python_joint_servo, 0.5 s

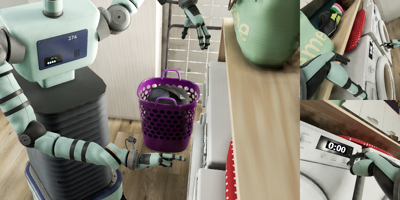R joints 44 0 -31 67 -140 -3 -175, 616 131 719, 43 75 -50, 71 6 71, 0, tips 28 65 79, 24 92 102, 4 34 54. L joints 49 131 -16 125 127 -64 56, 450 336 1036, 0 0 -100, -100 0 0, 81, tips 13 10 103, 18 -89 104, 3 -90 105. Torso joints 130. Camera 1178 -382 1491, -66 49 -56, 59 81 0
right.servo_j([0.766, 0.007, -0.543, 1.173, -2.437, -0.060, -3.046])
right.gripper.move(0.000)
right.move_thumb(0.028, 0.065, 0.079)
right.move_index(0.024, 0.092, 0.102)
right.move_middle(0.004, 0.034, 0.054)
left.servo_j([0.863, 2.292, -0.274, 2.189, 2.222, -1.120, 0.983])
left.gripper.move(0.081)
left.move_thumb(0.013, 0.010, 0.103)
left.move_index(0.018, -0.089, 0.104)
left.move_middle(0.003, -0.090, 0.105)
torso.move(0.130)

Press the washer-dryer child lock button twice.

right.servo_j([0.549, 0.070, -0.496, 1.514, -2.610, 0.116, -3.033])
right.move_thumb(0.028, 0.066, 0.079)
left.servo_j([0.859, 2.289, -0.273, 2.187, 2.219, -1.120, 0.982])
